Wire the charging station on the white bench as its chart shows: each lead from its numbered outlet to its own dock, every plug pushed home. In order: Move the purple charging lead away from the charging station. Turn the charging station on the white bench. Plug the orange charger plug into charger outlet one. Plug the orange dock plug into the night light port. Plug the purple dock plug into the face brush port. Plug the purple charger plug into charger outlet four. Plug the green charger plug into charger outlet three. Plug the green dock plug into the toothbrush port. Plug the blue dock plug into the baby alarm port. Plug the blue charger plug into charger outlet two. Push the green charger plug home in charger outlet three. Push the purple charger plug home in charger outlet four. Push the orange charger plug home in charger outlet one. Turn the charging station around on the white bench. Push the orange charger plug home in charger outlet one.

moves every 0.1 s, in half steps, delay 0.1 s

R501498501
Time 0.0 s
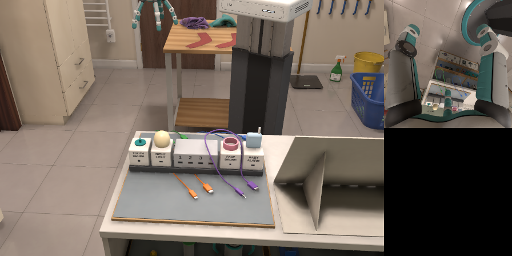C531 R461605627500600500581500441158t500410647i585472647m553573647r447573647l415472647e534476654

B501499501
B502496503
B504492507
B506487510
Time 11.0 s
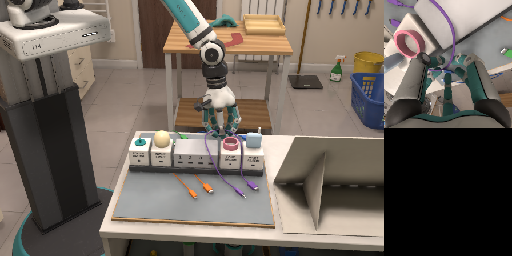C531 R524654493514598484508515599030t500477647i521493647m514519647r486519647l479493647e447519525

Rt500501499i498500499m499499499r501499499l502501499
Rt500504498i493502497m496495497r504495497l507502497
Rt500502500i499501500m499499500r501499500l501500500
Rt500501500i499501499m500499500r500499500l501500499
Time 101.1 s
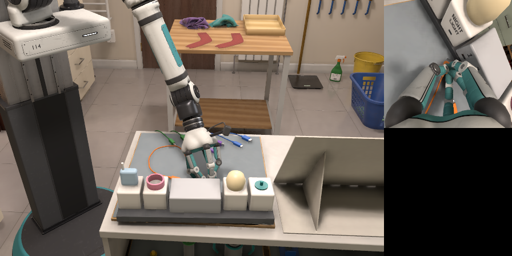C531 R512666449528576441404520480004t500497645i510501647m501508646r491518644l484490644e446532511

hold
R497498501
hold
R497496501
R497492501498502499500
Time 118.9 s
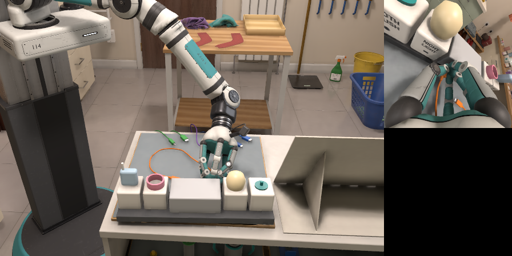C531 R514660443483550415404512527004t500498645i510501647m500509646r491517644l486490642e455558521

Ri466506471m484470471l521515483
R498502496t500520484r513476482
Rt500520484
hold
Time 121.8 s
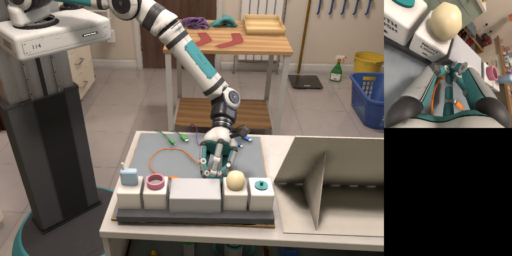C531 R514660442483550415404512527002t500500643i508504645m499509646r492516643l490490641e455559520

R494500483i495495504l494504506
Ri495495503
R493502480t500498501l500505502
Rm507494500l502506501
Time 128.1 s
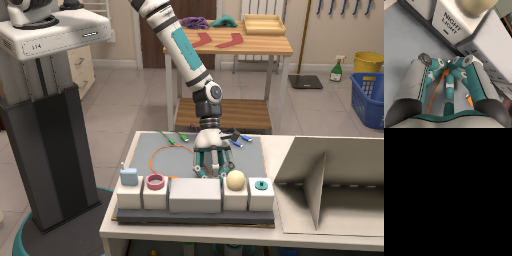C531 R515669450506577436403520514016t500483643i513495641m508511641r494517643l484490643e451542516

Ri498501499
Rt500501500
Rl504506497
hold
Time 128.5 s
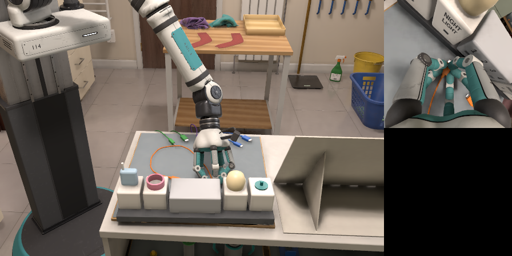C531 R515669450506577436403520514015t500484642i512496640m508510641r494517643l484490643e451542516

hold
hold
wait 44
R497492501
R497486501
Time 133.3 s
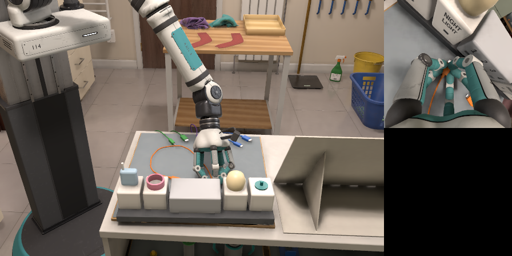C531 R515669450506577436403520514015t500484642i512496640m508510641r494517643l485490642e451542516

R497474501
R497468501
R498476499
hold
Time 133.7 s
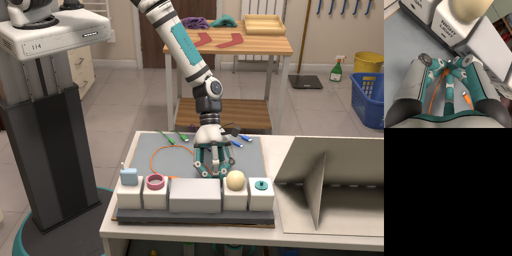C531 R515665450506577436403520514015t500484642i512496640m508510641r494517643l485490642e451538516

R498496499
hold
hold
R496496500497502501500
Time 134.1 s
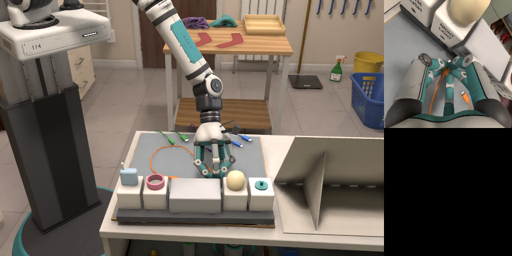C531 R515664450506577436403520514015t500484642i512496640m508510641r494517643l485490642e451537516

R495494497496506500500
R494490494494510499500
R492488490489514498500
R491490492488514500500
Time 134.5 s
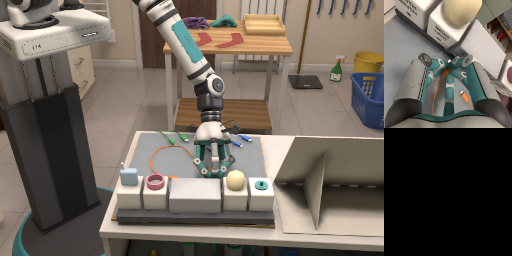C531 R515662449503574433404521519015t500484642i512496640m508510641r494517643l485490642e451538516

R491492495491512499500
R493492496
R495494497497502501500
hold
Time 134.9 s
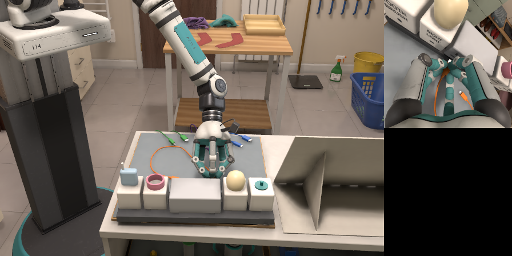C531 R514661448498571429406522524015t500484642i512496640m508510641r494517643l485490642e452540517

hold
R497504493
R498510487
R497508486
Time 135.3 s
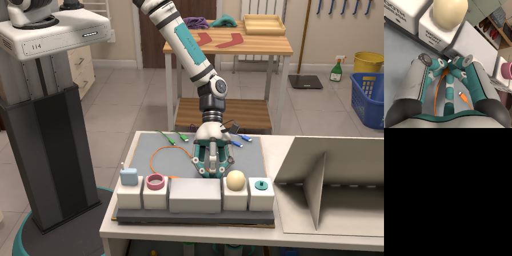C531 R514662447498570429405522524015t500484642i512496640m508510641r494517643l485490642e452541517

R495504492
hold
R498498499
hold
hold
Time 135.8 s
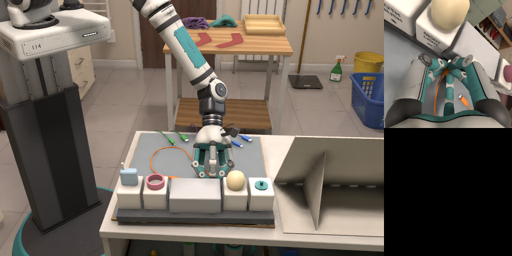C531 R514663445498570429405522524015t500484642i512496640m508510641r494517643l485490642e452543516

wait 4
R497496498
hold
R497498498
hold
hold
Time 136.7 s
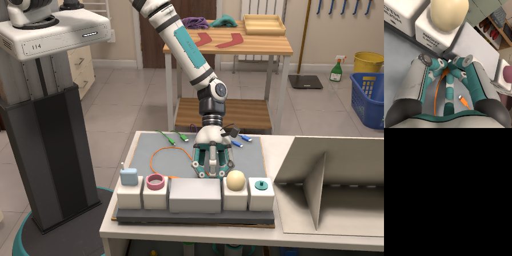C531 R513663444498570429405522524015t500484642i512496640m508510641r494517642l485490642e452543516

hold
hold
R497494501
R498492499
R497492498
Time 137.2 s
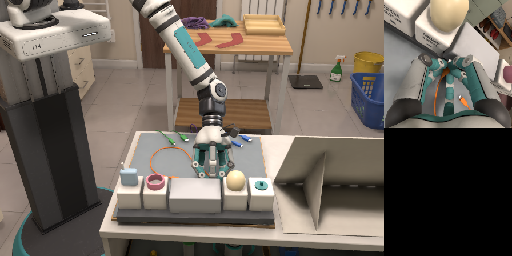C531 R513663444498570429405522524015t500484642i512496640m508510641r494517642l485490642e452543516

R497492498
R497492498
R497492498
R496492500
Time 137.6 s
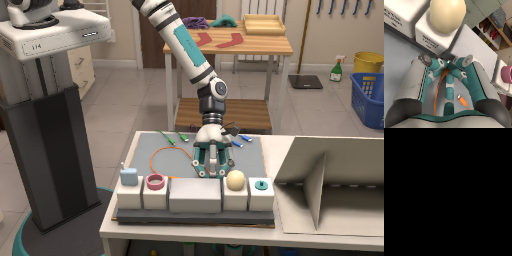C531 R514661444498570429405522524015t500484642i512496640m508510641r494517643l485490643e451542516

R497492501
hold
hold
hold
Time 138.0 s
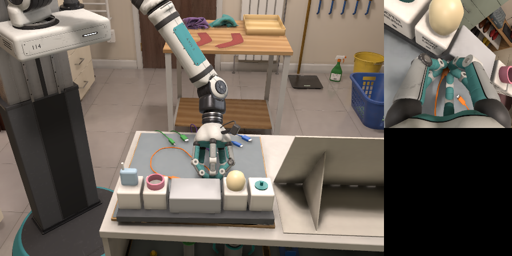C531 R513661444498570429405522524015t500484642i512496640m508510641r494517643l484490643e451541516

R497496498
hold
R498496496501502498500
R498496496
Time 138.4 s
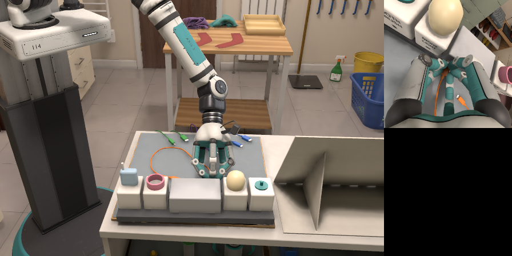C531 R513660444498570429405522524015t500484642i512496640m508510641r494517643l484490643e451541516

R498496496500500500500
hold
R496498495
hold
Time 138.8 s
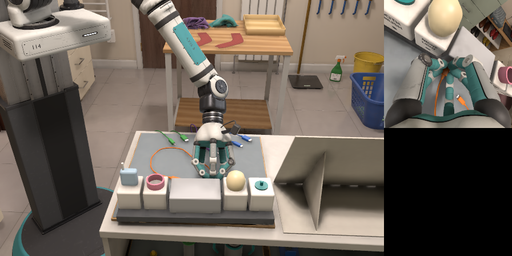C531 R514660444498571429406522525015t500484642i512496640m508510641r494517643l484490643e451541516

hold
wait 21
R497498498497500501500
R497500498486500501500
R497504501474500501500
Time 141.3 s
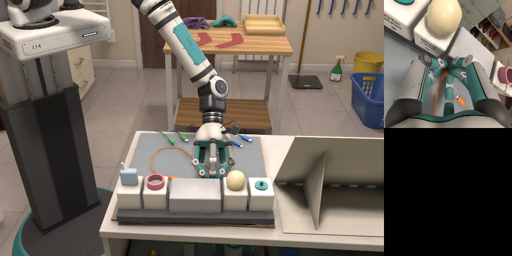C531 R514660443498569428406522524015t500484642i512496640m508510641r494517642l484490642e451541516

R497504501467500501500
R498500499465500500500
R497496498475500499500
R496496495
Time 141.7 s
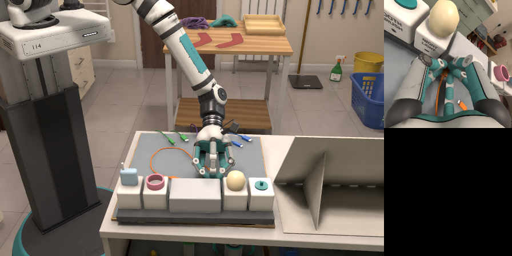C531 R514660444497552414405526519015t500484642i512496640m508510641r494517642l484490642e454548519

hold
hold
hold
R496500495
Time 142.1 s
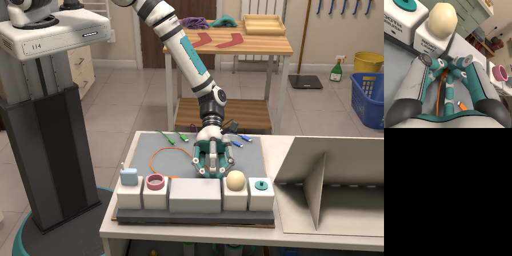C531 R514660443497550413405527518015t500484642i512496640m508510641r494517642l485490642e454550520

R496502495t500506497i493502496m495494495r504487493l511509493
Rt500510494i488504492m492490491r507482489l516511489
R495502497i488504492r507482489
R495502497i491504494m495492494
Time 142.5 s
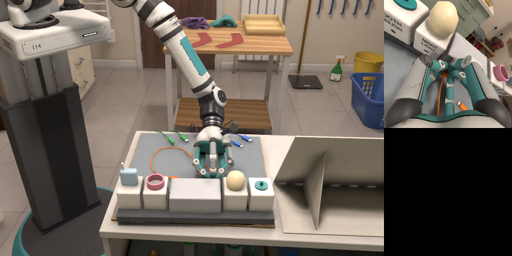C531 R514661443497550413405527518008t500488640i508496638m504507638r496516641l487490641e454550520

Rt500505496
R496500495m496494495
hold
hold
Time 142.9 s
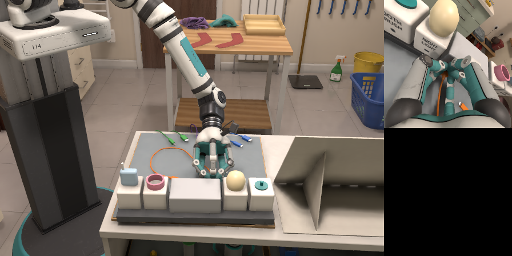C531 R514661443497550413405527518008t500488640i508496638m504506637r497516641l488490641e454551520

hold
Rt500509494i488505491m494490492r507479486l517513487
Rt500513491i483507486m490486487r510475480l522515481
R497498493t500514490i482507485m490485486r511474479l523516480
hold
